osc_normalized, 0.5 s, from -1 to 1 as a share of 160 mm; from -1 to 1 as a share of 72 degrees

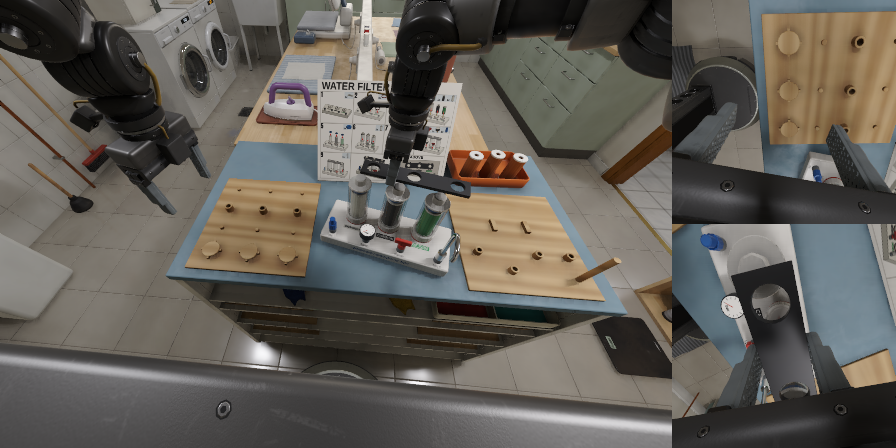R 550 -87 1096, 0 0 -100, 97 -25 0, 43. L 419 310 1141, 0 0 -100, 97 -24 0, 88. Camera 124 7 1463, 59 5 -80, 9 -100 0

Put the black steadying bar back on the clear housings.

[-0.013, 0.135, -0.062, -0.002, 0.001, -0.006, 0.40, 0.000, 0.000, 0.000, 0.000, 0.000, 0.000, -0.60]
